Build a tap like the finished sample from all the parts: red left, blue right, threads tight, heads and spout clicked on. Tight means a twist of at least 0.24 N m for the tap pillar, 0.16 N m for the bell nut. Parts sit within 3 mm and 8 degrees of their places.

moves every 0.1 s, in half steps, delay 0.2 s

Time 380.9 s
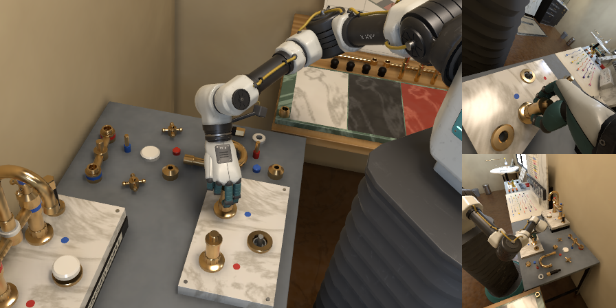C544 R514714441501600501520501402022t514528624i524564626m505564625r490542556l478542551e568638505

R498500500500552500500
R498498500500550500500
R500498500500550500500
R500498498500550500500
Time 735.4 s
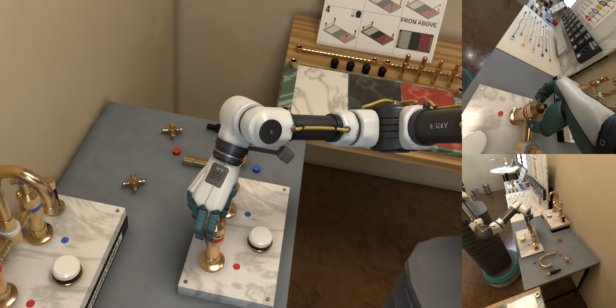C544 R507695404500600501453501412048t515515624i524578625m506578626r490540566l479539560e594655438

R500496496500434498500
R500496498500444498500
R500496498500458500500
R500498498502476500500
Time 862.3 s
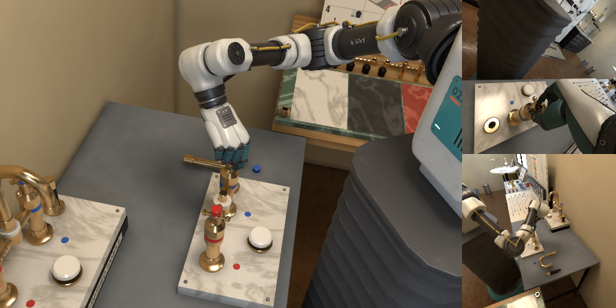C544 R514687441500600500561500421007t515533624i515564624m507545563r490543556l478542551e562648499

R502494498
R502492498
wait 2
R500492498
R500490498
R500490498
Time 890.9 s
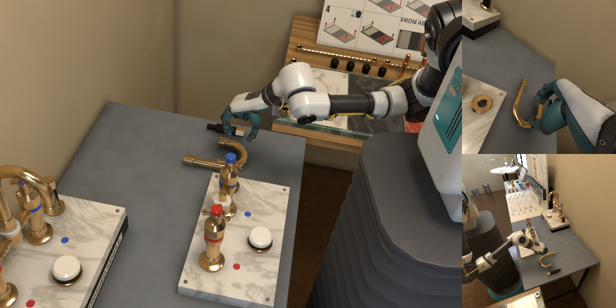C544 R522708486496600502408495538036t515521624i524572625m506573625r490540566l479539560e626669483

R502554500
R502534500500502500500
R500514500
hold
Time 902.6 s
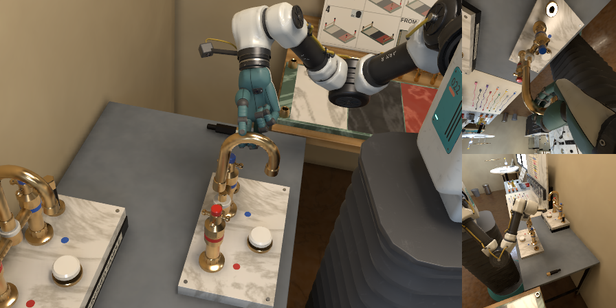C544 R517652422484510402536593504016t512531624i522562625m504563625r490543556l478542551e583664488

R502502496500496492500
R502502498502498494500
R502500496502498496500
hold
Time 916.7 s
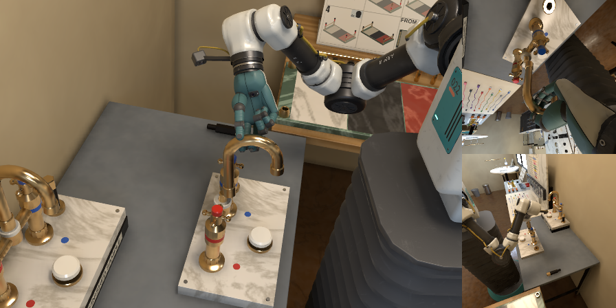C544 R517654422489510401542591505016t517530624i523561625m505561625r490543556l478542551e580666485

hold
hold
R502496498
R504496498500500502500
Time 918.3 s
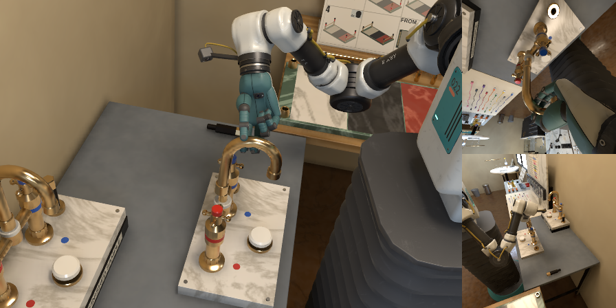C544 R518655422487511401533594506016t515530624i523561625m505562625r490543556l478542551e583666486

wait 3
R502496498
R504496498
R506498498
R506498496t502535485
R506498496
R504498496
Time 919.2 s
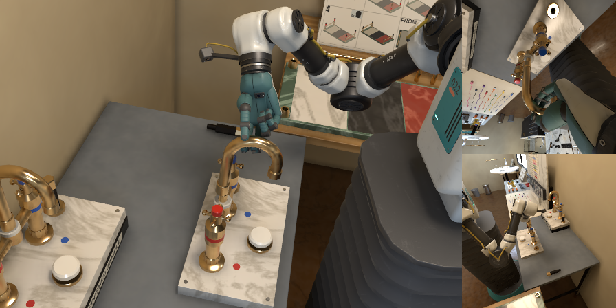C544 R519654422487511401533594506016t515530624i523561625m505562625r490543556l478542551e584666487

hold
R502498498
hold
hold
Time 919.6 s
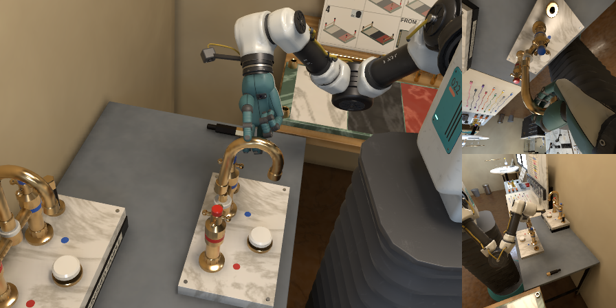C544 R519655421487511401533594506016t513530624i523560625m505562625r490543556l478542551e584666487

hold
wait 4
R498496496500502498500
R496496496500502494500
R496496496500500492500
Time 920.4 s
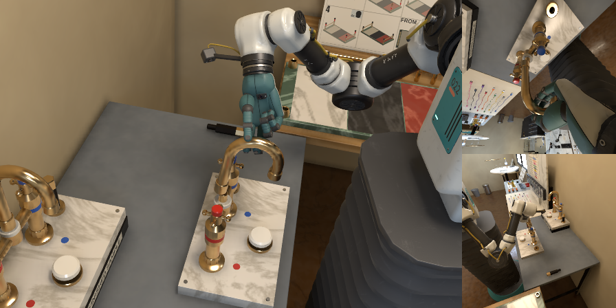C544 R520655422487511401533594506016t513530624i523560625m505562625r490543556l478542551e585665488

R496496496498500492500t505536484
R496498496498500494500
R496498496498500494500
R496498496500500492500
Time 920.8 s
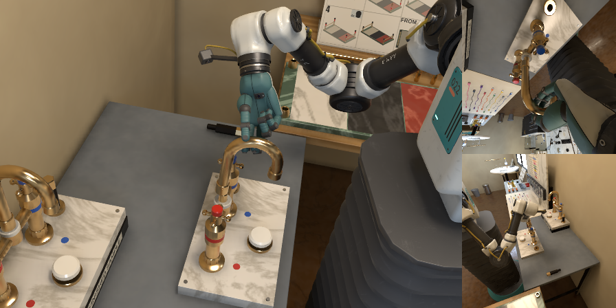C544 R519655421487511401537593505016t513530624i523560625m505562625r490543556l478542551e583666486

R498496496500502494500
R498496498500502496500
hold
R500496498500500498500
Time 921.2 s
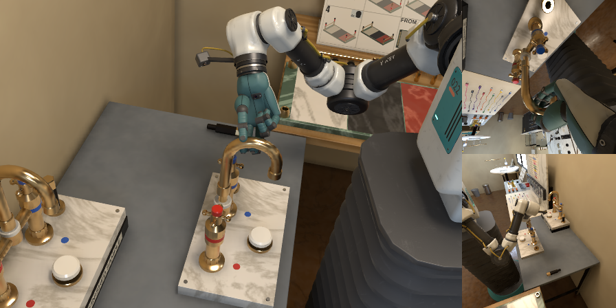C544 R518655421487510401541591504016t513530624i523560625m505562625r490543556l478542551e581666485

hold
hold
hold
hold
hold
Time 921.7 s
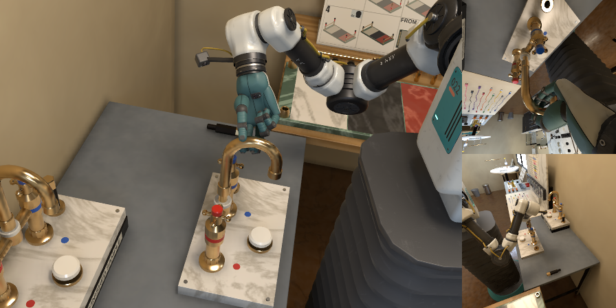C544 R518655421487510401543590504016t513530624i523560625m505562625r490543556l478542551e581666485

hold
R500500498
R500502500
hold
R502500498
R502500498
R502502498
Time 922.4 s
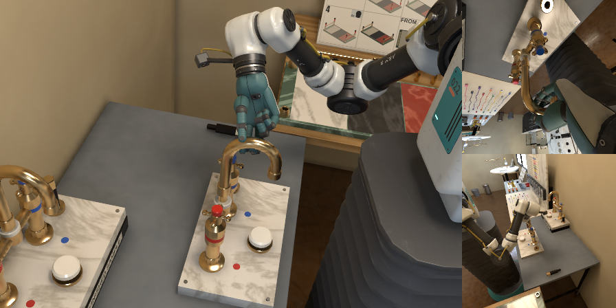C544 R517655422487510401543590504016t513530624i523560625m505562625r490543556l478542551e581666485

R500502498
R500502496
R500504496
R500504496
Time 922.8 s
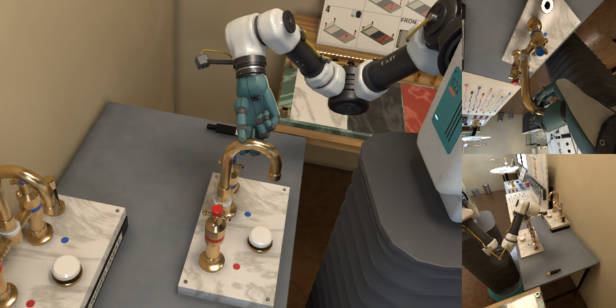C544 R518656422487510401543590504016t513530624i523560625m505562625r490543556l478542551e582666485

hold
R502498498
hold
hold
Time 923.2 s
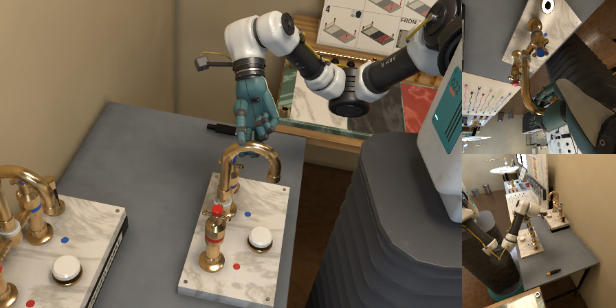C544 R517657421487510401543590504016t513530624i523560625m505561625r490543556l478542551e582667484

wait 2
R500500496t506536484m501483492
R500504496
R500506496
R500506496500502500500i496481492m498486494
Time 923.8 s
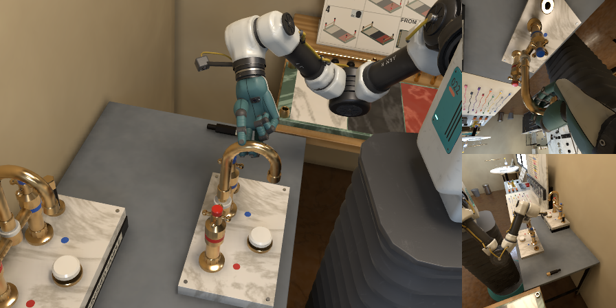C544 R518658422487510401543590504016t514530624i524560625m506561625r490543556l478542551e583667484

R502504496
R502502496
R502500498
R500500498
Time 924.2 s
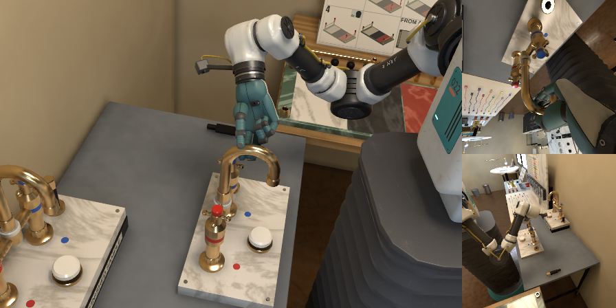C544 R517659421486510402543590503016t515530624i523561625m509561625r490543556l478542551e584668483

R500500498t506535484i498482492m497485493
hold
hold
hold
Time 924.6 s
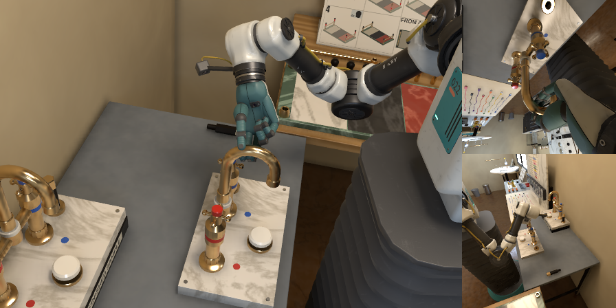C544 R518660421486510402543590503016t513531624i522561625m508561625r490543556l478542551e584668483

hold
R500498498
R500500500t508535484i500482493m499484492
R498502498
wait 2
Rm497486494
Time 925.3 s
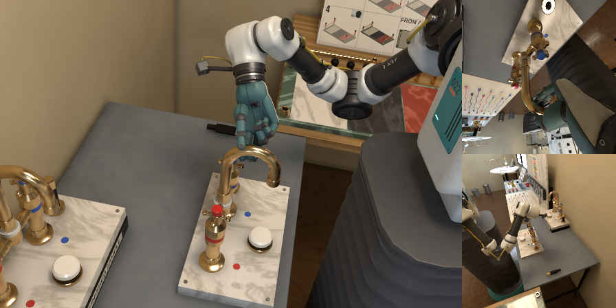C544 R518660422486510402543590503015t514530624i523560625m508561625r490543556l478542551e584668483

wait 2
R498502496
R498504496m498485493
R498506496
R498506496
R498506496
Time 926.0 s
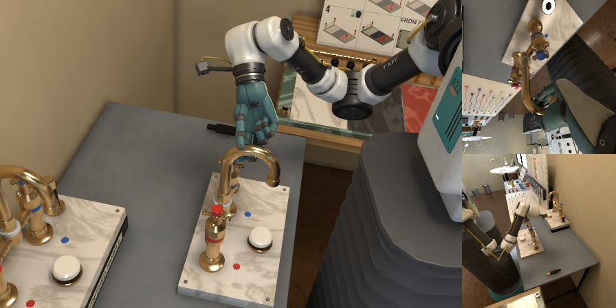C544 R517660422486510401542590503015t514530624i523560625m507561625r490543556l478542551e584668483

hold
hold
R498506496
hold
R498508496
Rt508537483i498485494
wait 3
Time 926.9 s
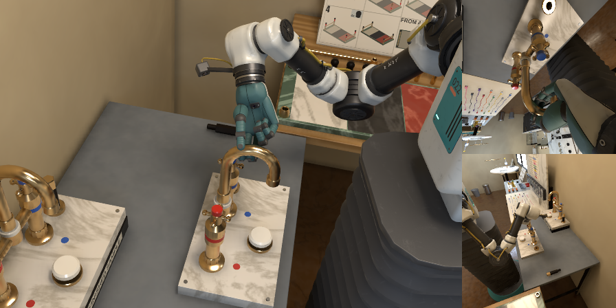C544 R518661422486510401542591503015t514528624i523558624m507559624r490543556l478542551e584669482

R498504496
R498502496
R498500496
R498498496
R500496496
R500494496
R500494496
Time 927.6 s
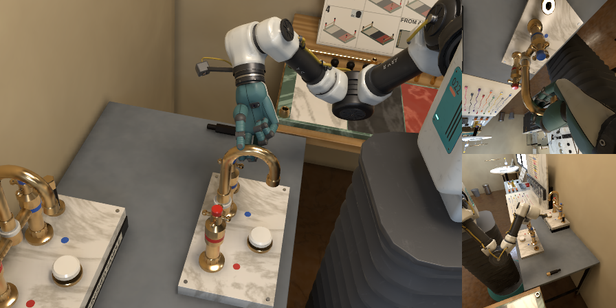C544 R517661422486510402543590503015t514529624i523559625m507559625r490543556l478542551e584669482

R500494496
hold
hold
hold
hold
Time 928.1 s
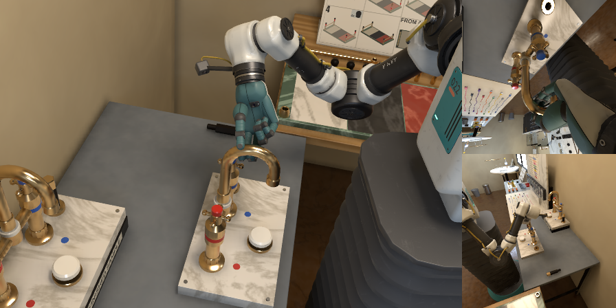C544 R517660422486510402543590503015t515531624i523561625m507561625r490543556l478542551e584668483

R502496496
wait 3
R502494496
hold
R502492496
Rm498483492
hold
hold
R502496496
R502498496
R502500496
R502502496
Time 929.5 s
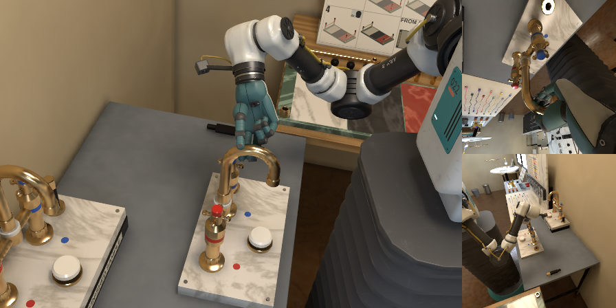C544 R517660422486511402543590504015t515531624i523562625m507562625r490543556l478542551e584668483

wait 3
Rt503518494i499491497m499491496
Rt501500500i500499500m500499500
Rt500498500i500502500m500502500
Rt500497500i500505500m500504500
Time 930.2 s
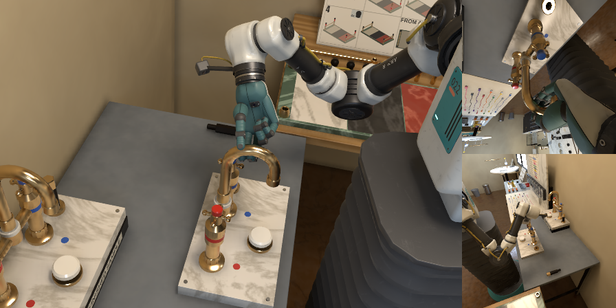C544 R517660421486510402542591503016t515530624i523561625m507562625r490543556l478542551e584668483

Rt500492500i500511500m500511500r500499502l500499501
Rt500489500i500512500m500512500r500499504l501497503
Ri500508500m500508500l500498504
Rt500496500r500499506l501498506
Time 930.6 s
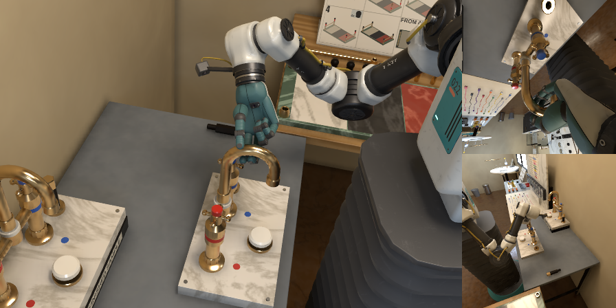C544 R518660421486510402543590503025t515526624i523566625m507566625r490542556l478542551e584669483

Rt501500500
R500498498i501500500r500499505l501500504
Rr500500502l500500502
Rr500500502l500500502
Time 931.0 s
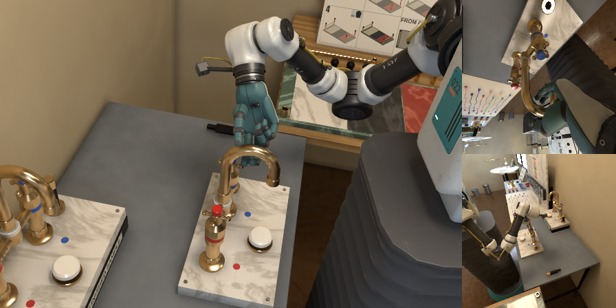C544 R518660421486510402543590503041t515518624i523574625m507574625r490541563l479539557e584668483

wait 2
R500498500
R502498504
R502498510
R504498516
R506498524
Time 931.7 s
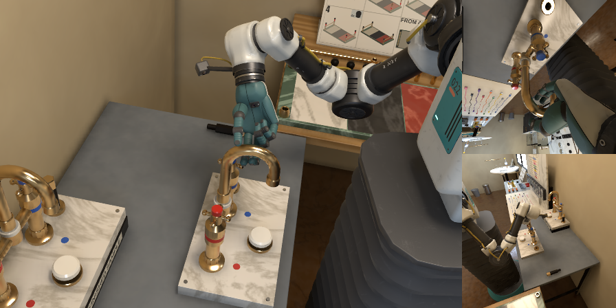C544 R517661422486510402543590503041t515519624i524574625m507574625r490541566l479539560e584668484

R508498530
R508498534
R510498534
R508498530
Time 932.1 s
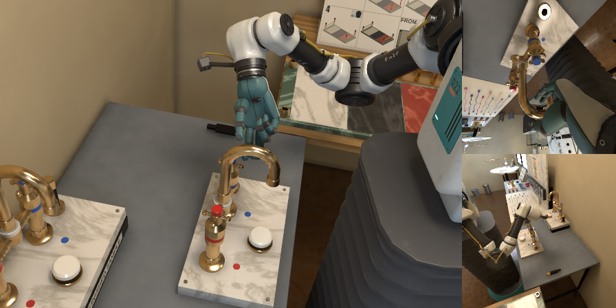C544 R518661426486510402543590503041t515519624i524574625m507574625r490541566l479539560e587663492

R506498520
R502496512
hold
hold
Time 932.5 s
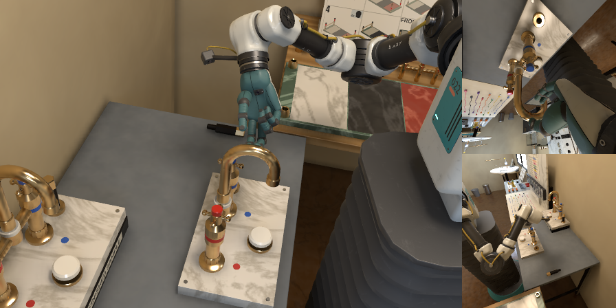C544 R520661433486510402543590503041t515519624i524574625m507574625r490541566l479539560e591656501

hold
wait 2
R498500506502502502500
R494502518
R488506540506502504500
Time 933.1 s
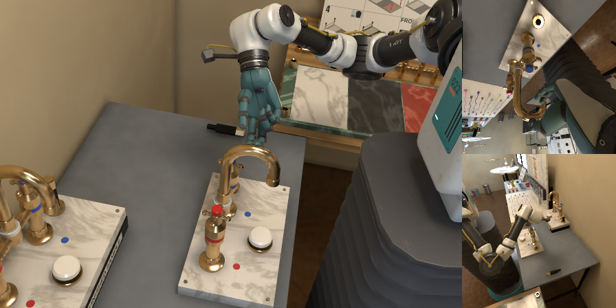C544 R520660434486510402543590503041t515519624i524574625m507574625r490541566l479539560e591655502

R482510558510504506500
R476522568516506510500
R470534570520508512500
R464548566524508516500
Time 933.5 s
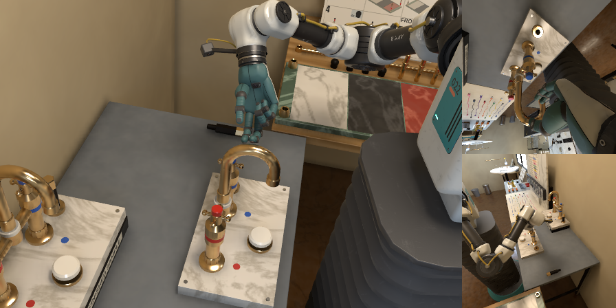C544 R518662440484513402541591505041t515519624i524574625m507574625r490541566l479539560e592649507

R462556560528510518500
R464562556532510518500
R470564554534510518500
R476562558534508514500
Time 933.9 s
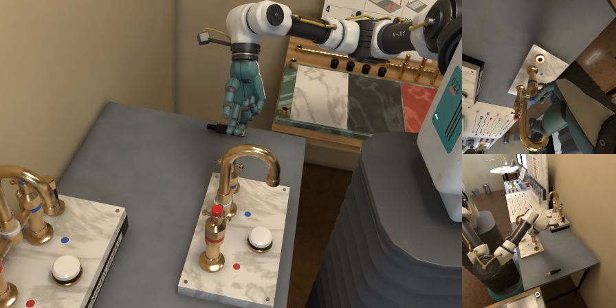C544 R511672455477526406532593518041t515519624i524574625m507574625r490541566l479539560e594648508

R482558562536508512500
R486558562536506512500
R490558562536506510500
R496556562536504508500
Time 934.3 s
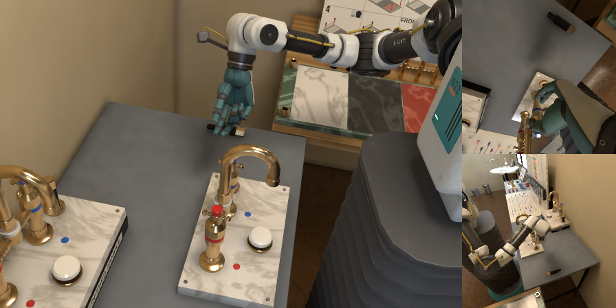C544 R505685468468544416524590538041t515519624i524574625m507574625r490541566l479539560e596654504

R500552562538504506500
R506546560538502502500
R512540560538502500500
R516538558538500500500
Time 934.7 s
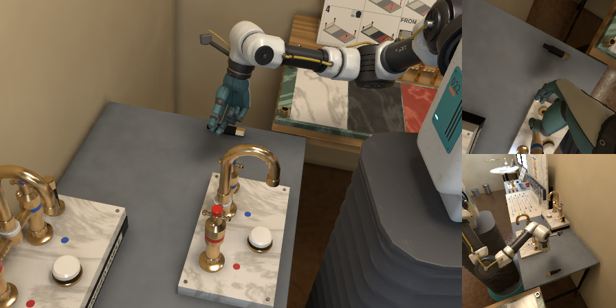C544 R504697481463561429520579558041t515519624i524574625m507574625r490541566l479539560e598659499

R520536554538500500500
R524532548538500496500
R526526546538498494500
R528524544538498492500
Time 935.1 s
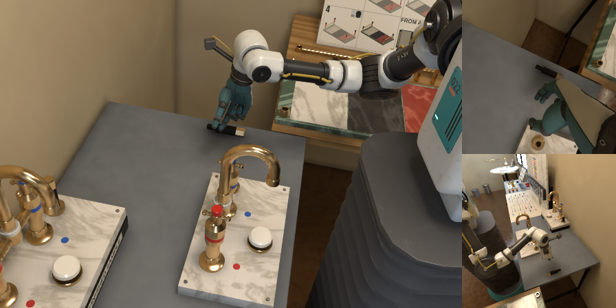C544 R506705493463575444520565574041t515519624i524574625m507574625r490541566l479539560e601664495

R530524544538498492500
R532520540536496492500
R532520538536496490500
R532518534536496488500
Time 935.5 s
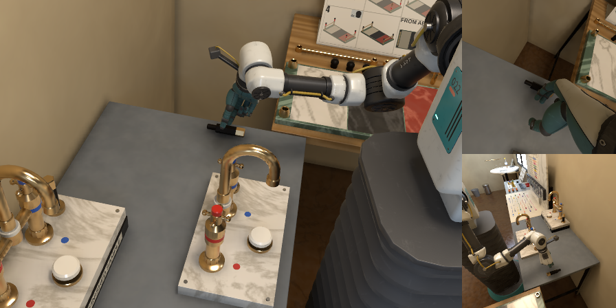C544 R512711503468588465521543588041t515519624i524574625m507574625r490541566l479539560e604668489

R530516532534496486500
R528514526530496486500
R526512520526496488500
R520508514520496492500
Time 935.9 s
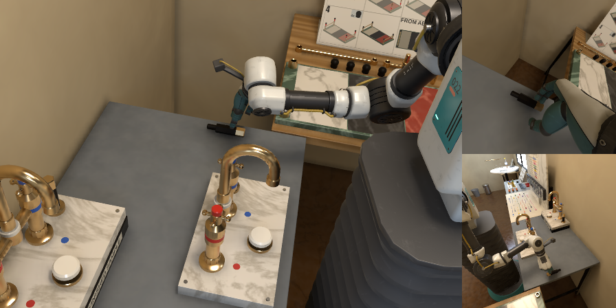C544 R519716513477597488520516597041t515519624i524574625m507574625r490541566l479539560e606672483

R514504510514498496500
hold
hold
hold
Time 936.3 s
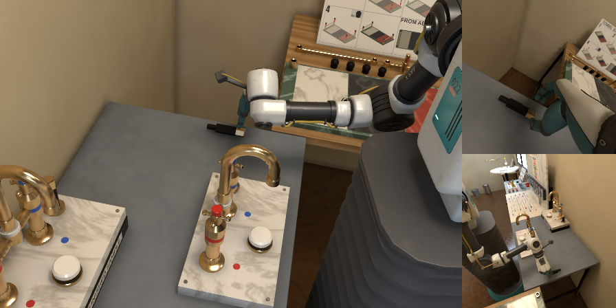C544 R524719517483598502518501598041t515519624i524574625m507574625r490541566l479539560e608673480

hold
hold
hold
R498498498
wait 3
Ri500502501m500499500
Rt499493502i498510502m499490495
Rt500482502i496520501m498478480
Rt500475500i495526498m499471461
